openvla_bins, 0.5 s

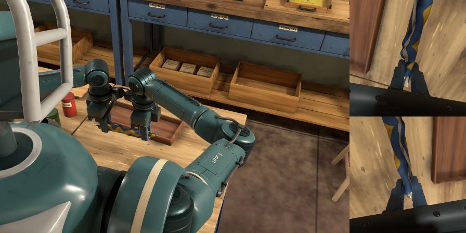R -88 55 1059, -1 71 70, 26 -67 69, 15. L -216 31 1082, -2 72 70, -26 67 -70, 13. Base. Camera 816, 4 -77 -63

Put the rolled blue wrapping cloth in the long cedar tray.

130 125 133 127 129 129 28 129 123 134 128 129 128 24 128 128 128
